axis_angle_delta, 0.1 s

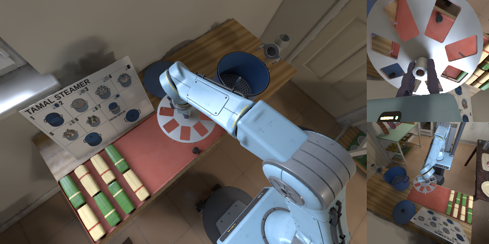R 613 26 1082, -17 -12 -98, -58 82 0, 23. Base. Camera 457 237 1655, 23 -30 -93, -65 -76 8

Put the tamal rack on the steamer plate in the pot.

position: 0.0 -3.5 1.7; rotation: -0.12 -0.17 0.98 0.4; gripper: 0.0
base: 0.0 0.0 0.0
